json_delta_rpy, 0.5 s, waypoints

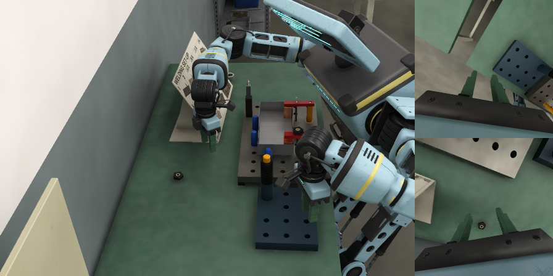R 536 -101 133, 0 0 -100, -21 98 0, 53. L 391 399 237, 1 0 -100, 0 -100 0, 31. Base. Camera 796 1264 1165, -15 -80 -59, -97 24 -7

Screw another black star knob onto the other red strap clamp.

{"right": {"position": {"x": 61.9, "y": -7.0, "z": -31.2}, "rotation": {"roll": 0.1, "pitch": 0.2, "yaw": 30.5}}, "left": {"position": {"x": 0.3, "y": 0.0, "z": -0.2}}, "base": {"forward": -0.1, "left": 0.1, "turn_left": 0.0}}
